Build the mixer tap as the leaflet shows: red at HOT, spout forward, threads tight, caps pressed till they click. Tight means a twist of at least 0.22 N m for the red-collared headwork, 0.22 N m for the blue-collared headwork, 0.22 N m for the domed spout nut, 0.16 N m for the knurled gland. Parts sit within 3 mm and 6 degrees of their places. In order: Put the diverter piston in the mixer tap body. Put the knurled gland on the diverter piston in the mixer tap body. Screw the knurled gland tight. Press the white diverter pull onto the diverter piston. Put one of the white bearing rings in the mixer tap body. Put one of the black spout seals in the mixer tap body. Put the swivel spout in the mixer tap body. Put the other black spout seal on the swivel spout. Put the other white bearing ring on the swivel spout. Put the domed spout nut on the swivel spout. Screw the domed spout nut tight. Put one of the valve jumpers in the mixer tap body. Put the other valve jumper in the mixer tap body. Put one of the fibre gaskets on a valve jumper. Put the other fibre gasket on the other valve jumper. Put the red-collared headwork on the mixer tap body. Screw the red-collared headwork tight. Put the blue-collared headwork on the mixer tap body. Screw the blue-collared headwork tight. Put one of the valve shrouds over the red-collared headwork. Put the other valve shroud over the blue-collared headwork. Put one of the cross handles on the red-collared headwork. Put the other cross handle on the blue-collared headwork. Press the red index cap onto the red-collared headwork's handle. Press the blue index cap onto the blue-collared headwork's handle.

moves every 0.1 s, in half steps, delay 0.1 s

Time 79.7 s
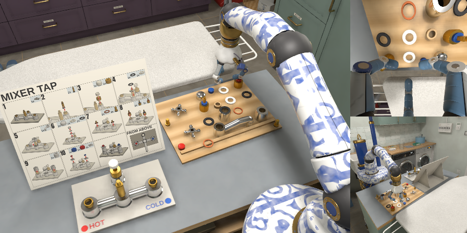C547 R546694481500600500402501518047t500468633i527516633m473516633e565612405

hold
hold
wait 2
R497514500
R497530500
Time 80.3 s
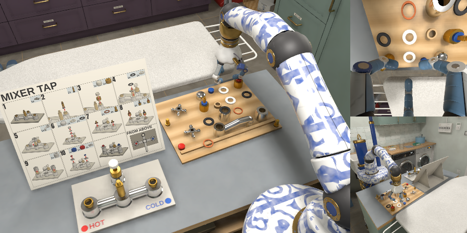C547 R546694481501600500402501519047t500468633i527516633m473516633e565612405

R497544500
R499548498
R499550498
R500544500
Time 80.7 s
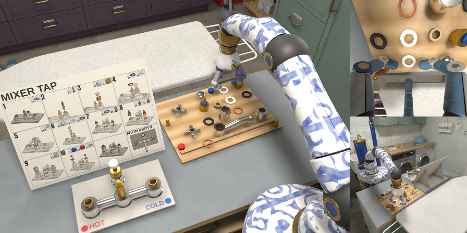C547 R546702481501600500402501519047t500468633i527516633m473516633e565615406

R500534500
R500522500
R500510500
hold
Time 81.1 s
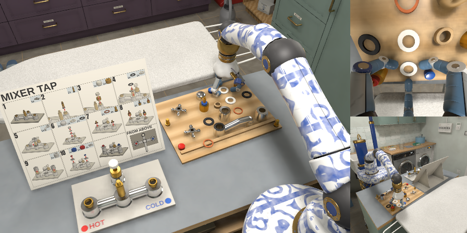C547 R546709481501600500402501519047t500468633i527516633m473516633e564618408

R500500500
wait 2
Rt500502500i498499500m503499500
Rt500504500i496497500m504498500
Rm504497500
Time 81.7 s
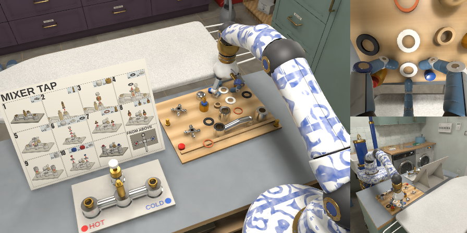C547 R546710481501600500402501519045t500469633i526515633m474515633e564618408

Rt500503500i496497500m504497500
Rt500506500i496498500m504497500
Ri496498500m505498500
Rt500501500i496498500m505498500
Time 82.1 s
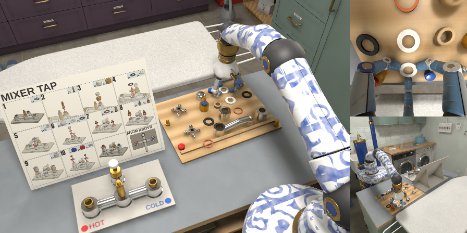C547 R546710481501600500402501519034t500475633i522512633m478512633e564618408

Rt500500498i497498498m503498498
Rt500502498i495497497m504497497
hold
hold
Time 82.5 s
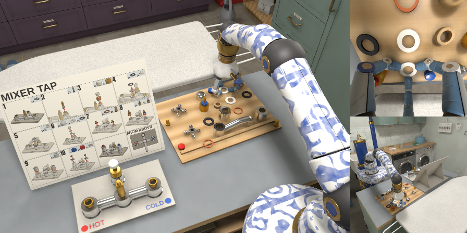C547 R546709481501600500402501519032t500475632i520511632m480511632e564618408

hold
Ri496498498
hold
R500500500
R500496500
R500492500
R500488500
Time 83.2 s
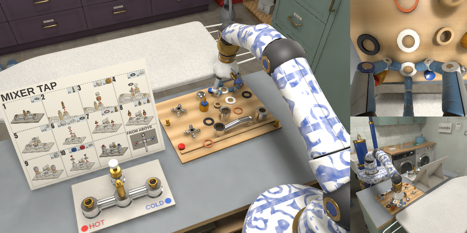C547 R546709481501600500402501519032t500475632i520511632m480511632e564618408

R500482500t500503498i495497497m504498497
R500478500t500504498m505497497
R500476500i494497497m506497497
R500480500t500505498i493496496m506496497
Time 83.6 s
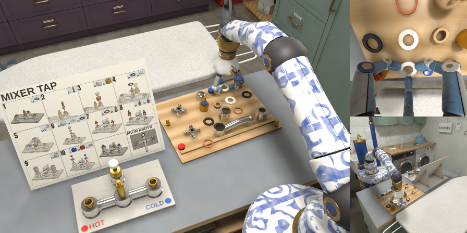C547 R546705481501600500402501519032t500475632i521511632m480511632e564617407

R500486500t500505497i492496495m507495496
Rt500506497
hold
hold
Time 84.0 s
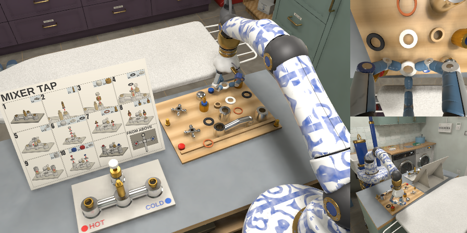C547 R546703481501600500402501519032t500475632i521511632m480511632e565615407

R502478499
R499456496
R487436482500498500500
R474432464500494500500
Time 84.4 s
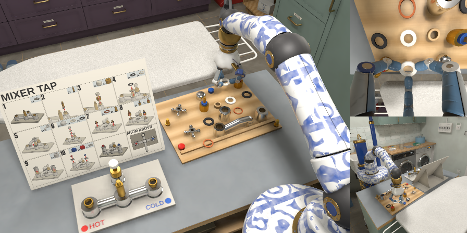C547 R546697481501600500402501519032t500475632i521511632m480511632e565613406

R458436442500492500500
R445448424498490501500
R438460414498490501500e474436437
R437470410499490498500e472444438
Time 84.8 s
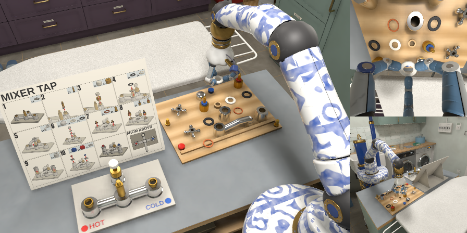C547 R536685468500600500401500512032t500475632i521511632m480511632e563600396

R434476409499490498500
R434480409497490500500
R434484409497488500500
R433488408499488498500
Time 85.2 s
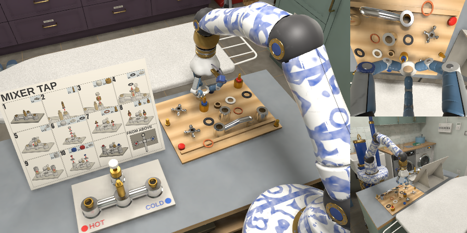C547 R522680449500600500400500505032t500475632i521511632m480511632e558589384

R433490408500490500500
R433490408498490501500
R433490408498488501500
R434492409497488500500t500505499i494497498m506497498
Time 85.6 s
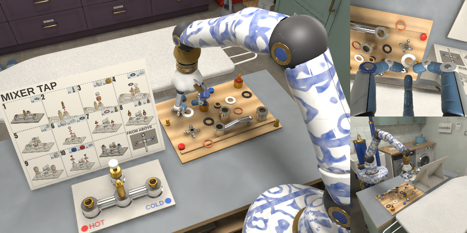C547 R508678430500600501400500497020t500480630i515508628m485508629e555583373

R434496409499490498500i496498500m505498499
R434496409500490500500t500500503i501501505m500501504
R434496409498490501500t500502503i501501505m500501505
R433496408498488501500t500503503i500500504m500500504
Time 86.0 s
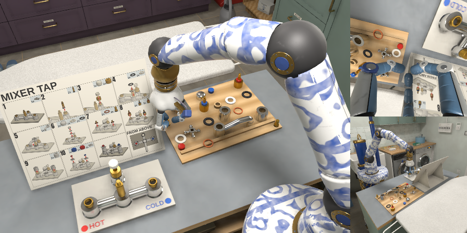C547 R494677411501600501401501489014t500482631i512507630m489506630e551581365

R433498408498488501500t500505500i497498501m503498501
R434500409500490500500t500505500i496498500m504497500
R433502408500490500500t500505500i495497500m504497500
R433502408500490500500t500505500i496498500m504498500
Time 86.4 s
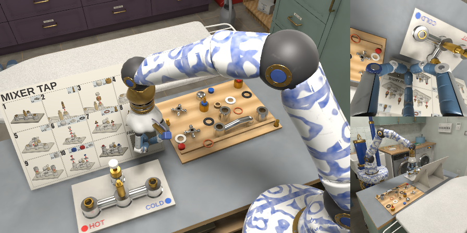C547 R480677392501600501402501482006t500488632i510506633m491505633e546581359

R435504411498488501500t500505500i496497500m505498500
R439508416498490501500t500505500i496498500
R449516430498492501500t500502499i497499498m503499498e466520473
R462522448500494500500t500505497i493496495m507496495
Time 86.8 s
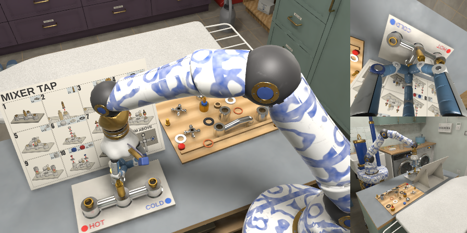C547 R466678374501600501403501474000t500492634i507504634m494504634e539585354

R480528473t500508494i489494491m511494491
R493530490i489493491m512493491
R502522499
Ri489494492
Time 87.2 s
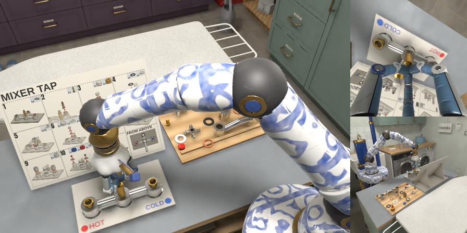C547 R462684369501600501404501472000t500494632i506503633m494503633e534588351

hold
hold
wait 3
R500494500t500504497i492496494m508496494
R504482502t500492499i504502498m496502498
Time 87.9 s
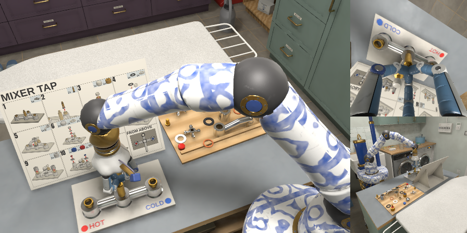C547 R462684369501600501404501472000t500494632i506503632m494503633e534588351

R516474508500504500500t500484501i516509500m485509499
R533476518498510501500t500479502i517510500m481511500
R553490536498516501500t500482502i517510501m482510501
R569504551500522500500t500489501i510506501
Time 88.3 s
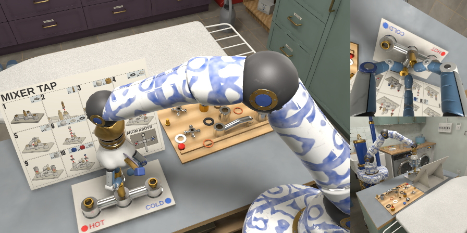C547 R467679372500600500403500477031t500475633i520511632m480511632e537585351

R579514564502528499500
R579520571499530498500
R577526578499530498500t500500499
R571530584500530500500
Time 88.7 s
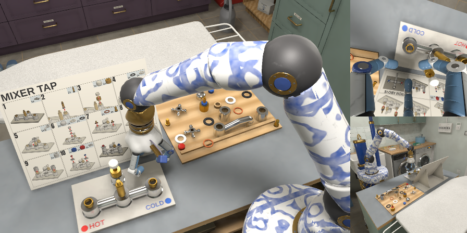C547 R483683385500600500400500497047t500468634i527515633m473515632e546580354

R565532586502530499500
R560532590502528499500
R556536593500528500500
R547536595500528500500
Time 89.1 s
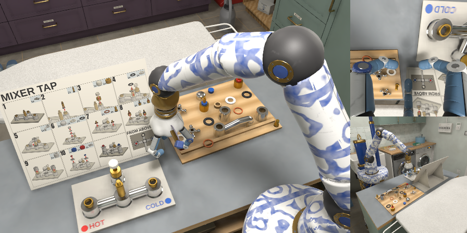C547 R496690403500600500402500517047t500468633i527516633m472515632e549581361

R539540591500528500500
R530540579502524499500
R520538557502518499500
R509532533502510499500
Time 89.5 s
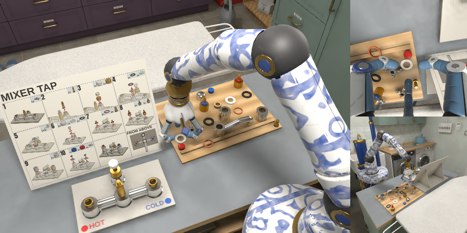C547 R504698421501600500407501536047t500468633i527516633m472515632e547586371

R503518515501504502500
R501506504
hold
hold
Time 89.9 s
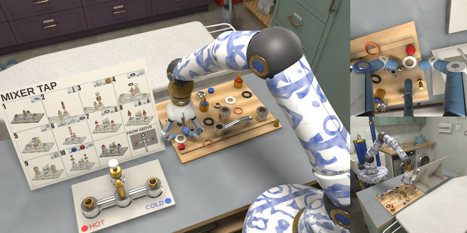C547 R505701424500600500408500538047t500468633i527516633m472515632e546589374

hold
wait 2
R502512499
R502524499
R500530500
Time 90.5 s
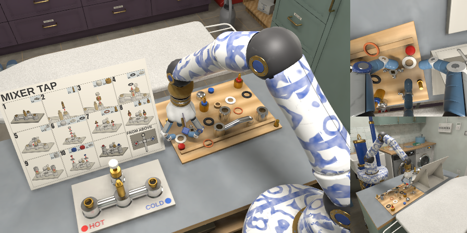C547 R505702424500600500408500538047t500468633i527516633m472515632e546590375

R500530500
R500526500
R500520500
R500510500
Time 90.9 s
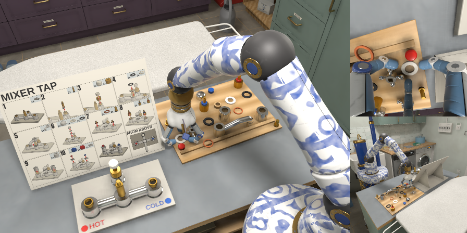C547 R505708424500600500408500538047t500468633i527516633m472515632e544593377

hold
hold
Rt500502500i497498500m502499501
Rt500504500i496497500m504498501
Ri495497500m504498500
